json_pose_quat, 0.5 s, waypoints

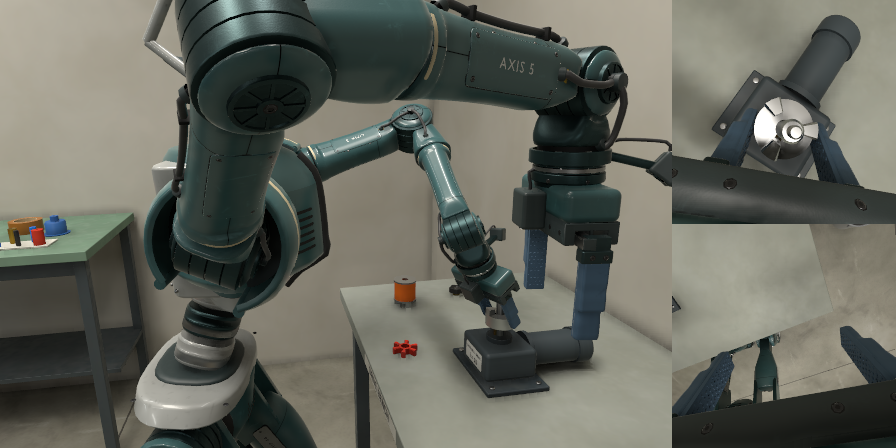R 409 -309 323, 0 0 -100, 0 -100 0, 110. L 483 88 120, 43 26 -87, 52 -85 0, 55. Base. Camera 203 -765 523, -3 97 -25, 100 2 -3
{"right": {"position": [0.409, -0.309, 0.323], "rotation": [0.000, -1.000, 0.000, 0.000], "gripper": 0.110}, "left": {"position": [0.483, 0.088, 0.120], "rotation": [0.071, -0.930, -0.261, -0.249], "gripper": 0.055}, "base": [0.000, 0.000, 0.000]}

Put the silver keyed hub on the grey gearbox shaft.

{"left": {"position": [0.483, 0.088, 0.108], "rotation": [0.071, -0.930, -0.260, -0.249], "gripper": 0.045}}
